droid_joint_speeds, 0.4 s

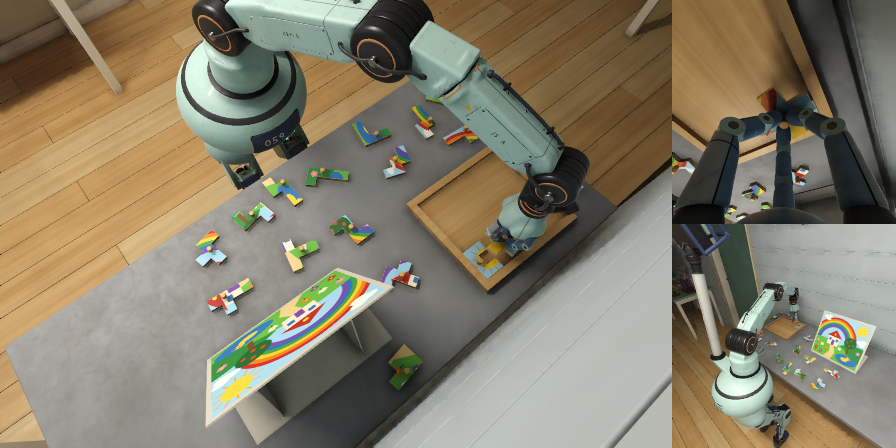R joints -18 58 51 -3 63 80, 617 206 79, -1 0 -100, 48 -88 0, 8, tips 0 -12 146, 11 6 146, -10 5 146. Torso joints 255. Base. Camera 681 -294 932, -34 25 -91, 63 78 -2

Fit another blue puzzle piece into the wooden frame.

[0.01, 0.06, -0.06, 0.00, 0.00, 0.21, 1.00, 0.000, 0.000, 0.000, 0.000, 0.000, 0.000, 0.000, 0.000, 0.000, 0.000, 0.000, 0.000, 0.000]
